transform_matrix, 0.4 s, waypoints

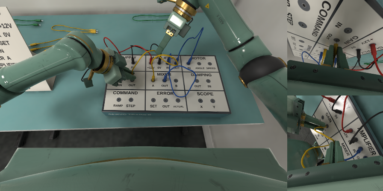R 508 -56 152, -39 47 -79, 78 -29 -55, 2. L 441 46 94, 19 -56 -81, 95 32 0, 11. Base. Head 0 66. Camera 178 0 501, 40 0 -91, 0 -100 0
right matrix: 0.487 0.782 -0.389 0.508 0.835 -0.286 0.470 -0.056 0.256 -0.554 -0.792 0.152; gripper: 0.002
left matrix: -0.257 0.947 0.193 0.441 0.764 0.322 -0.559 0.046 -0.591 0.004 -0.806 0.094; gripper: 0.011
base: 0.000 0.000 0.000
head: 0.001 1.154

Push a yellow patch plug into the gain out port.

right matrix: 0.487 0.782 -0.389 0.508 0.835 -0.286 0.470 -0.056 0.257 -0.554 -0.792 0.152; gripper: 0.000
left matrix: -0.261 0.947 0.190 0.440 0.761 0.323 -0.562 0.046 -0.594 -0.002 -0.805 0.085; gripper: 0.000
base: 0.000 0.000 -0.001
